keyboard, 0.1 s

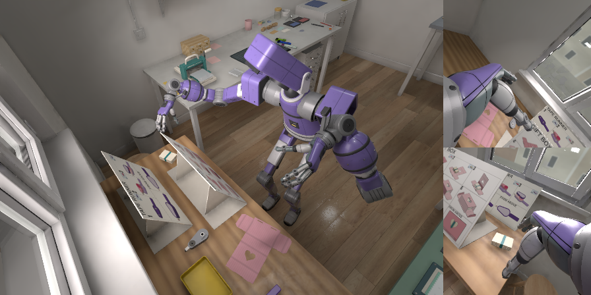R -357 863 1001, 7 94 -34, -53 -25 -81, 96, tips 15 -12 123, 21 106 124, 4 106 125, -13 107 122. L 135 591 475, -95 31 3, 1 -9 100, 96, tips 15 12 123, 21 -106 124, 4 -106 125, -13 -107 122. Base. Camera 1001, -6 73 69, 100 9 0

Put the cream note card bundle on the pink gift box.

R> a3 f7 s14 i1 l1 x3 thumb 0 5 0 index 0 -5 0 middle 0 -5 0 ring 0 -5 0
